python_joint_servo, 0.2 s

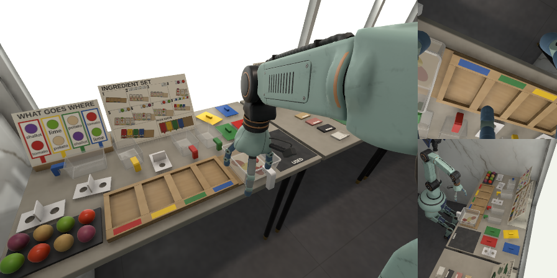R joints 19 -9 109 4 70 -104, 330 -103 175, 0 0 -100, 10 100 0, 119, tips 0 -70 150, 58 33 151, -58 33 151. Torso joints 180. Base. Head -28 36. Camera 55 169 557, 71 -38 -59, -47 -88 0
arm.servo_j([0.326, -0.160, 1.905, 0.068, 1.220, -1.816])
arm.gripper.move(0.119)
arm.move_thumb(0.000, -0.070, 0.150)
arm.move_index(0.058, 0.033, 0.151)
arm.move_middle(-0.058, 0.033, 0.151)
torso.move(0.180)
base.move(0.000, 0.000, 0.000)
head.move(-0.494, 0.628)

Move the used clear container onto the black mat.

arm.servo_j([0.471, -0.148, 1.934, 0.087, 1.190, -1.820])
arm.gripper.move(0.118)
arm.move_thumb(0.000, -0.067, 0.149)
arm.move_index(0.054, 0.031, 0.151)
arm.move_middle(-0.054, 0.031, 0.151)
